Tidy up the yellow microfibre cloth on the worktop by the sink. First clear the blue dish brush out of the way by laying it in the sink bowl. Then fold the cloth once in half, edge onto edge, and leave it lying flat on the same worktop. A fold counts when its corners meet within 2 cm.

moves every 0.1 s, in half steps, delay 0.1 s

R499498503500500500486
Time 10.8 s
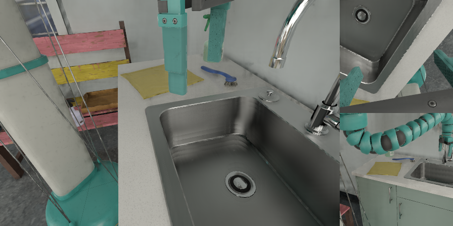C535 R510526310500600500448500414110e455459317

R501500511
R503500523501502497471
R509502543502504495500
R516504561503506494466
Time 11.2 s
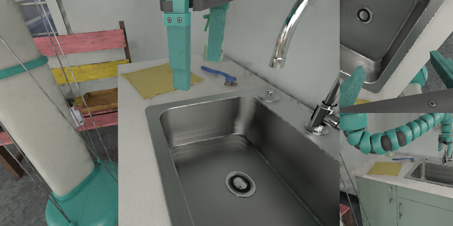C535 R511526314502600501447502415081e455460319

R525508582507508492500
R531510599508510489485
R532510605509512486500
R532512605509512486485
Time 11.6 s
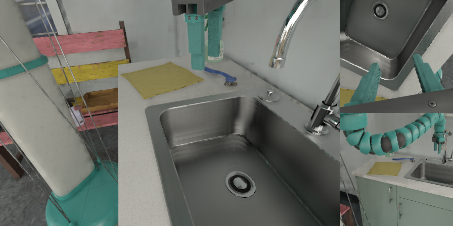C535 R517529333509599506441510420051e456465327

R534514604510512486500
R537514605510512486500
R538514604510514486500
R539514601510514484500
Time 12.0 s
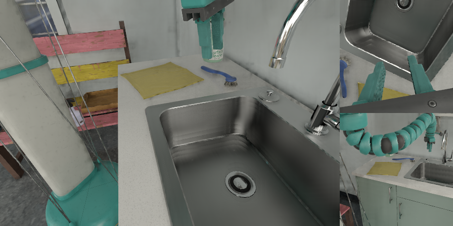C535 R525532355519597512436521427036e458470338

R537516602510514484500
R538514604510514484500
R537516602510514484500
R537516600510514481500
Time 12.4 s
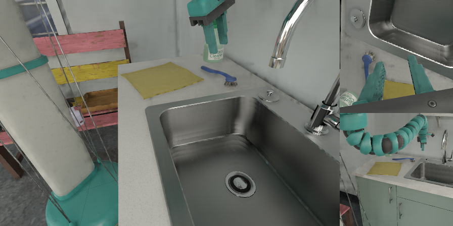C535 R532535374529594515432532434036e460473348

R537514600510516481500e504506559
R535514601510516481500
R535514601510516481500
R535514601510514481500
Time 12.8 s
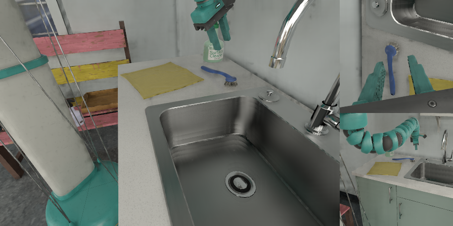C535 R541540398544588519429546446036e462475365

R535510601510516481500
R532514601512516480500
R528512596510514481500
R523510583509512482500
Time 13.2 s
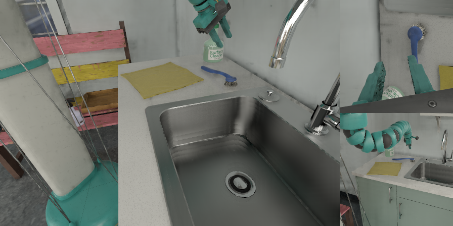C535 R548543419556580520431559458036e464477381

R515508564508510485500
R511504542505508488500
R505500522503504494500
hold
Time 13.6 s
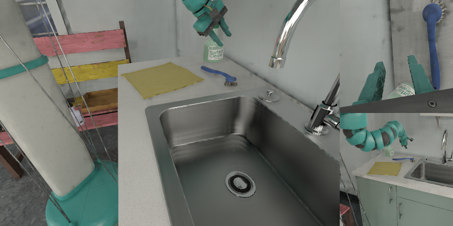C535 R551544429563575520433566465036e464477391

Re493542490
Re492544489
R498498501
hold
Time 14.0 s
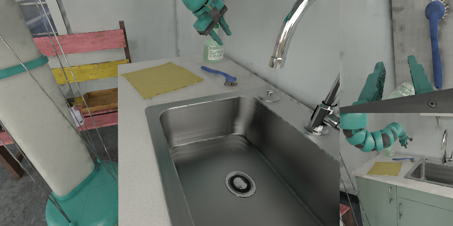C535 R551544429563575521434566465036e463483389

hold
R498506501
R497518499e501516502
R496534500e500532500
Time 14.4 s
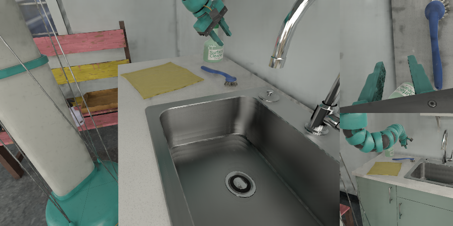C535 R551546429564574521434566465036e463484389

R497546499e500548500
R498552501e501554502
R498550501e501552502
R498546501e500548500
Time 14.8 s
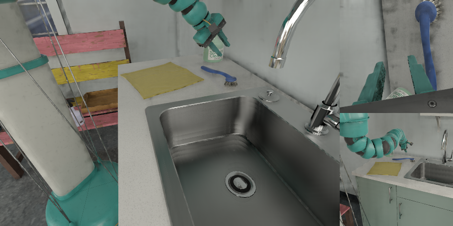C535 R551557429563575521434566465036e463494389

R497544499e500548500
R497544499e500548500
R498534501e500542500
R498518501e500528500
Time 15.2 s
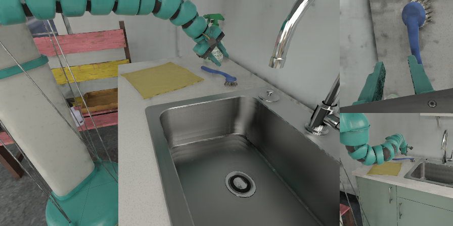C535 R551565429563575520434566465036e463502389

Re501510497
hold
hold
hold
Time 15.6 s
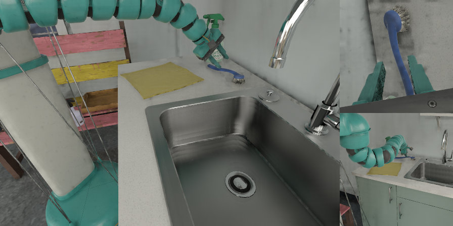C535 R551566429563574521434566465036e463505389

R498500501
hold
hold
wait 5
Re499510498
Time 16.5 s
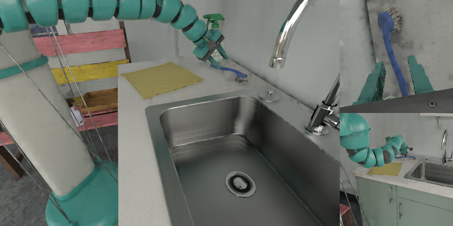C535 R551567429563574521434566465036e463505389

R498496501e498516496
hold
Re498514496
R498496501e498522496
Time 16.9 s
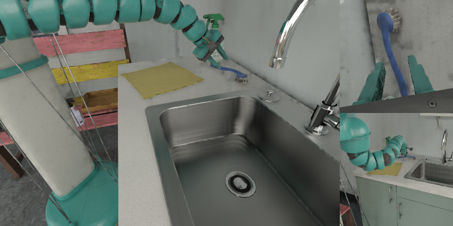C535 R551566429563575520434566465036e463508389

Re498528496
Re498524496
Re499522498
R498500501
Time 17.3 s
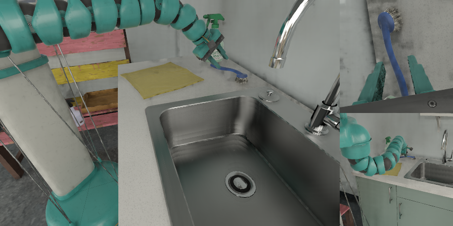C535 R551566429564574521434566465036e462513388

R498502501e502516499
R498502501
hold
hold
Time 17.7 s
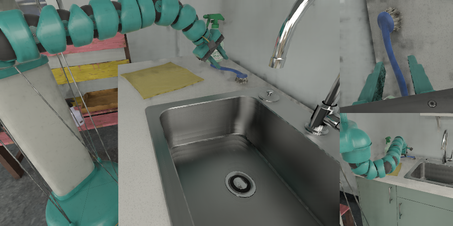C535 R551567429563575520434566465036e462515388

hold
R511502503502502495500
R524504508503502489500
R536514513505502484500
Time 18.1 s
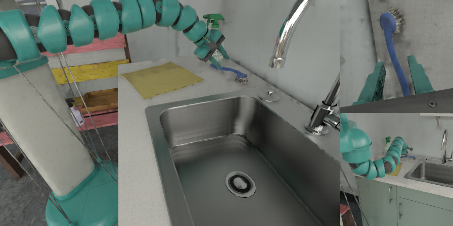C535 R554567430566572521436569466036e463515389

R546522514508502480500
R541534515507502483500
R534536514505500488500
R528532510
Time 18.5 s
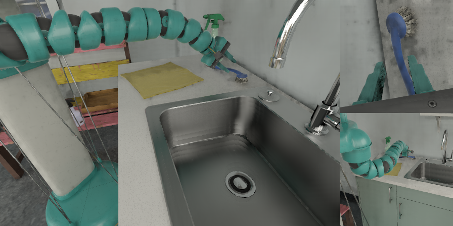C535 R563574433574564524443577470036e466523393

R522530507
R515520508
R509510504
R505502502
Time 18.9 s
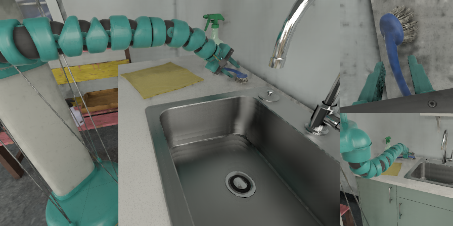C535 R567579433574563524444577470036e468527398

R500498500499502498500
R498496501
R498496501499500498464
hold
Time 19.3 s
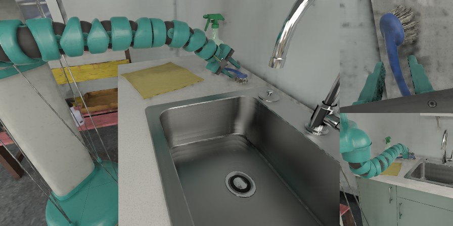C535 R567579434574563523444577470036e468528399

hold
R497498499
hold
hold
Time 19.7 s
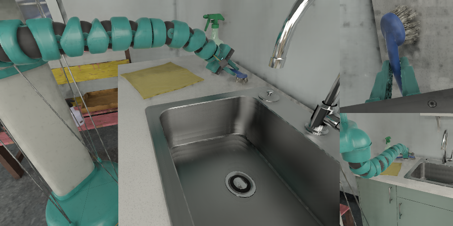C535 R567579434575563523444577470014e468528399

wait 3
R498492488501502502500
R500486473500504504500
R502476452498508505500e509464473
R500470435496510509500e510446468
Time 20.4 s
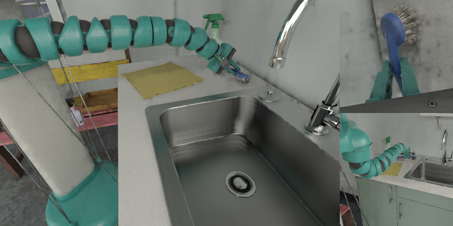C535 R568577428574564520442576472014e469524395

R499464415497514511500
R497464403498516513500e508448446
R493466395500518513500e504474439
R493474395502520512500e502480434
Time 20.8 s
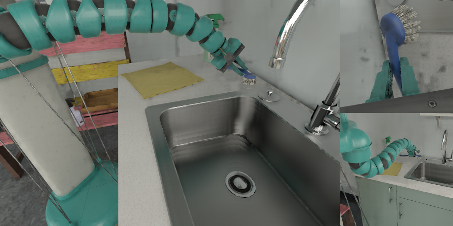C535 R568570408570570511433571478014e471512384

R492482407503518510500e500484444
R490488420505514509500e499512442
R489496422506514508500
R488498412511516508500
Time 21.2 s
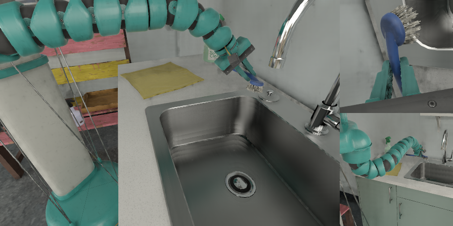C535 R566567390566575505426566488014e470512372

R488506398513518507500
R486514395512518505500
R486522395512518505500
R486528399512514505500
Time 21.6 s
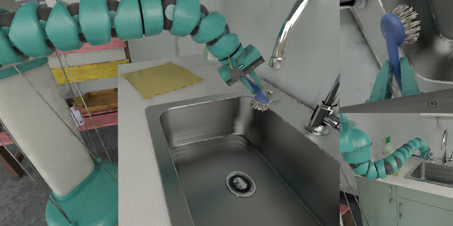C535 R564570367564577503423563504014e468514356

R487536401511512503500
R487546405507510501500
R489554413502508499500
R489566427496504500500e492568463
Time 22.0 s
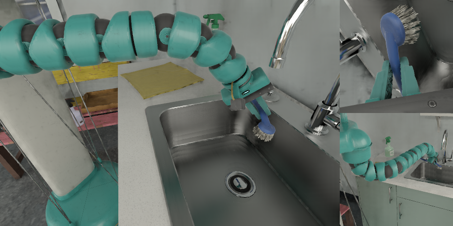C535 R562579347563578502423562513014e466522342

R489578440491500500500e494570476
R491588457487496498500e497554486
R491594471482494496500e500542500
R493594486480494497500
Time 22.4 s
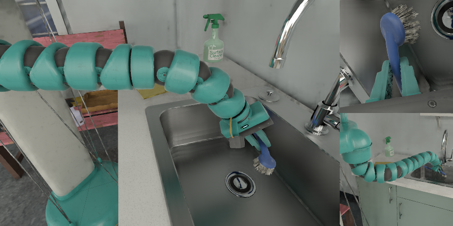C535 R560598336563577497423563506014e465534339

R495588494482494496500
R498574501487496496500
R496560502490498498500
R496544502
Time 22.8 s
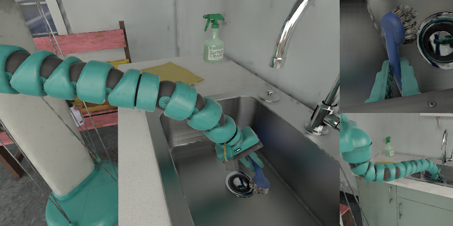C535 R559616335564576492423564498014e466546343

R501526502496500497500
R501514502
R499508503
hold
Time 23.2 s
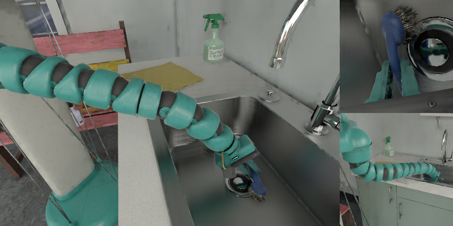C535 R560620335565575491424565497014e466551346

hold
hold
hold
R496498502500500500519
hold
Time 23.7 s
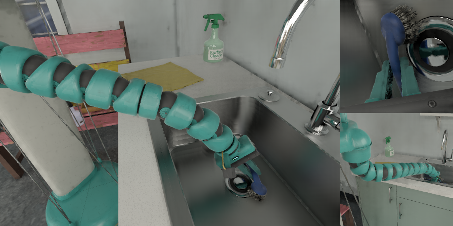C535 R560621335565575491424565497014e466551347

R496498502e496512500
Re495514498
hold
hold
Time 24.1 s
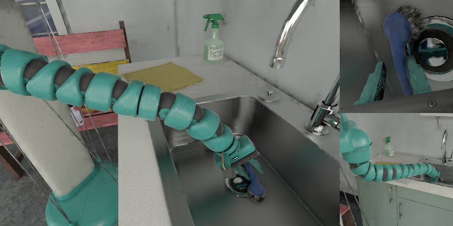C535 R560621335565576491424565497033e465553347

hold
R497498504
Re500504504
hold
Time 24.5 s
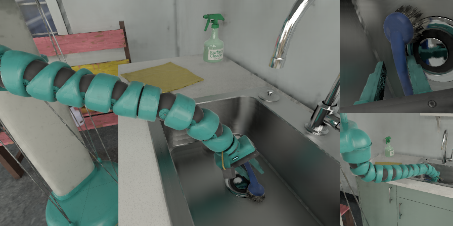C535 R560621335565575491424565497033e465554347

R496494502
R491486500
R486476503
R480462506
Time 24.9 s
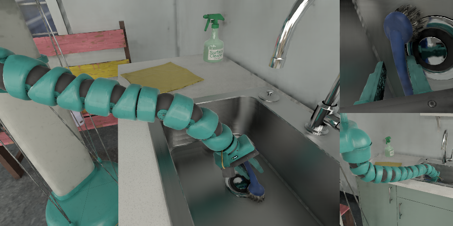C535 R559619335565576491424565497033e462560348

R480446506
R483440502
R491442500
R496468502
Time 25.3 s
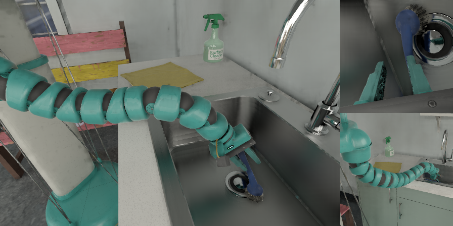C535 R555608336565575491424565497033e458562350

R499488503
hold
R498498501
hold
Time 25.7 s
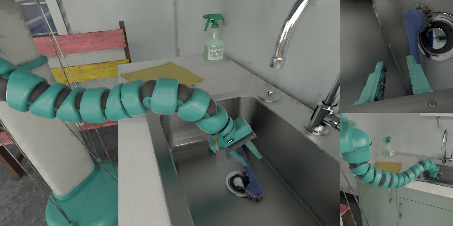C535 R555605336565575491424565497033e458561350

hold
hold
R499496503
hold
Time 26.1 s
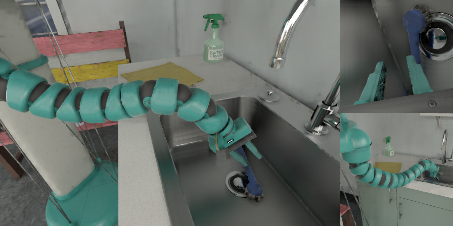C535 R555605336565575491424565497033e458561350

hold
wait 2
R498490501e500488496
R498476501e501474497
R499460503e501458497
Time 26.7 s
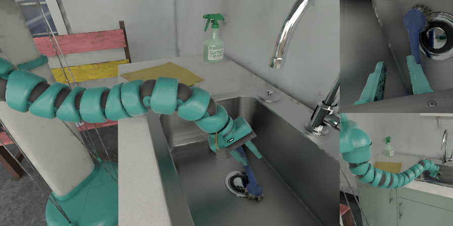C535 R555604336565575491424565497033e458559350

R500448504e502452499
R498450501e504456498
R499456503e502458499
R499456503e501456497
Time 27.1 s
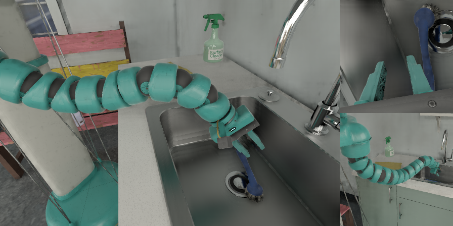C535 R555593336565575491424565497033e458549350

R498462501e501462497
R498464501e502464499
R500462500e504460498
R499456503e502454499
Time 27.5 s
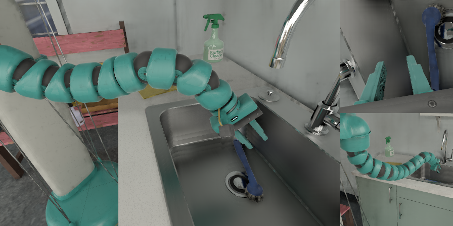C535 R555585336565575491424565497033e458541350

R498454501e501452497
R498458501e501454497
R499470503e501462497
R499486503
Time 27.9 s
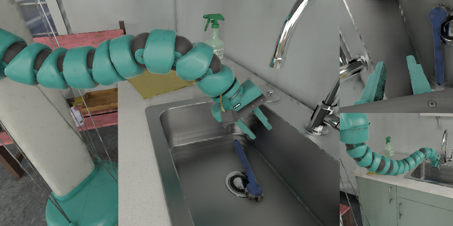C535 R555577336565575491424565497033e458532350

hold
hold
hold
R499496503
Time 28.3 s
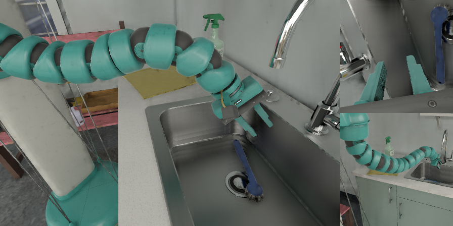C535 R555576336565575491424565497033e458532350

hold
R498496513498496501500
R496494527496492502500
R495490550492486502500
R493488569487480505500
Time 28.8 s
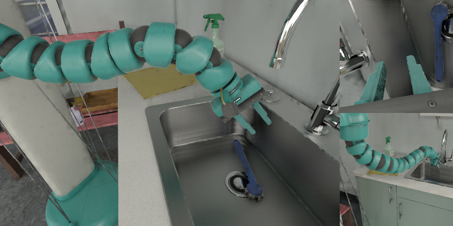C535 R554575340565576492424564493033e457532353

R489486587485474506500
R485484598483470507500
R482484604483468507500
R482486604483468507500
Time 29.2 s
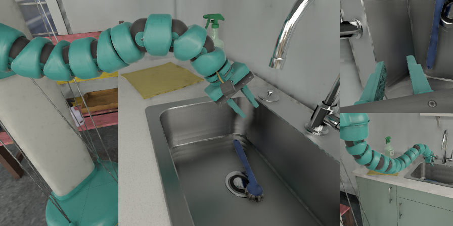C535 R552572358563578496425559471033e456532365

R479490603483466507500
R478488601483466507500
R476488601485466506500
R475488599485466506500
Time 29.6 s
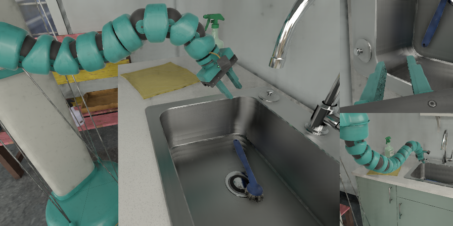C535 R547570380560580502433551446033e454530377

R473490600486466507500
R472492598486466507500
R471492601487466505500
R469492597487466505500
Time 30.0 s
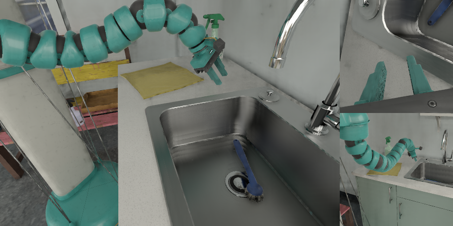C535 R542569401555583508447541426033e453527389

R467494596487466505500
R464498595488466506500
R463500594488466506500
R460500593487466505500
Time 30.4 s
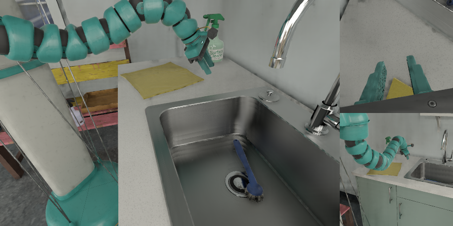C535 R535568421549586512467532411033e451523398

R458502592487466505500
R457506590487466505500
R455506591487464505500
R454502589488464504500
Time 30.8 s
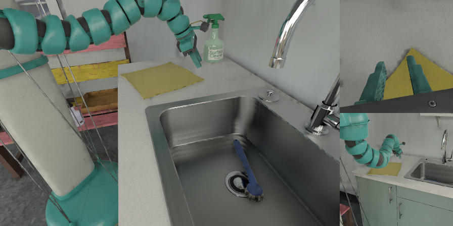C535 R526569441543589515490521403033e450518407

R452506586488466504500
R450506587488466502500
R452504586488464502500
R450506587488464502500
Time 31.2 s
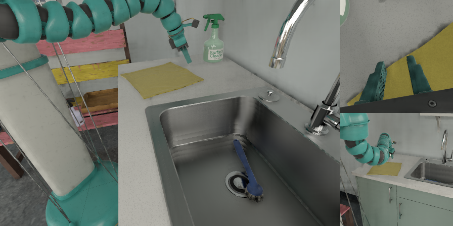C535 R517571459537591517515512402033e450510415

R450504585489466501500
R445506585489466501500
R449504576489468501500
R457502565493472499500
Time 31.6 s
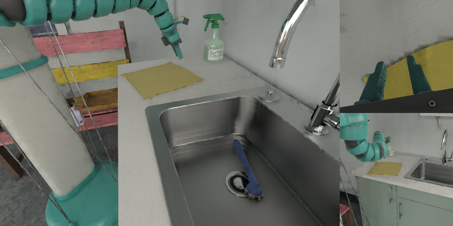C535 R506573477531593517540503408033e448502428

R469500548496480500500
R475502531496486500500
R485500515
hold
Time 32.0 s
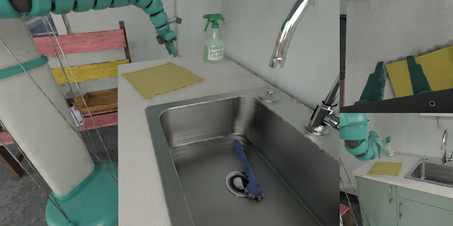C535 R500574486529594517552500415033e446501434

hold
hold
R498498501
hold
